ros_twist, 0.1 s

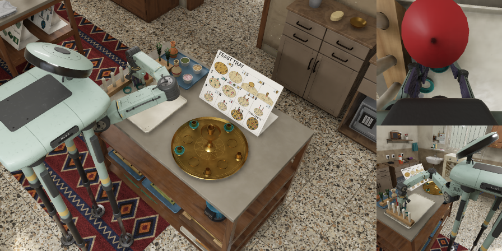R 636 188 825, 7 1 -100, 8 -100 -1, 50. Base. Camera -315 -1086 2377, 46 43 -78, 69 -73 1

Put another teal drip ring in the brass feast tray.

twist: {linear: {x: 0.001, y: 0.001, z: 0.049}, angular: {x: 0.00, y: 0.00, z: 0.00}}
gripper: {position: 0.041}
cmd_vel: {linear: {x: 0.000, y: 0.000}, angular: {z: 0.00}}
